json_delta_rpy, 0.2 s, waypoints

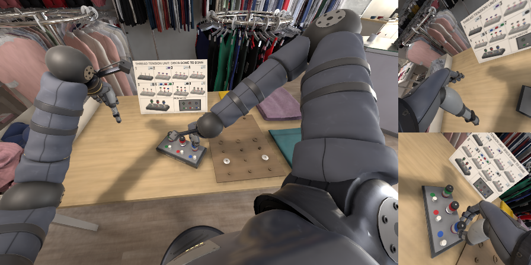R 444 -191 89, 0 0 -100, 99 -15 0, 18, tips 15 31 124, 24 64 125, 6 63 124, -10 43 56, -22 42 51. L 609 47 238, 0 0 -100, -100 0 0, 96, tips 15 12 123, 21 -106 124, 4 -106 125, -13 -107 122, -28 -104 102. Base. Camera 120 -38 545, 59 -32 -74, -47 -88 0

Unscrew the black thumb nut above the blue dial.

{"right": {"position": {"x": 0.8, "y": 0.8, "z": 0.9}, "rotation": {"roll": 0.0, "pitch": 0.0, "yaw": 7.0}, "grip": 0.02, "thumb": {"thumb_x": 1.0, "thumb_y": 22.0, "thumb_z": -8.0}, "index": {"index_x": -2.0, "index_y": -12.0, "index_z": -4.0}, "middle": {"middle_x": 0.0, "middle_y": -8.0, "middle_z": -3.0}, "ring": {"ring_x": -0.1, "ring_y": 0.2, "ring_z": -0.3}, "little": {"little_x": 0.8, "little_y": -0.9, "little_z": 0.7}}, "left": {"position": {"x": 0.1, "y": 0.2, "z": -0.1}}}
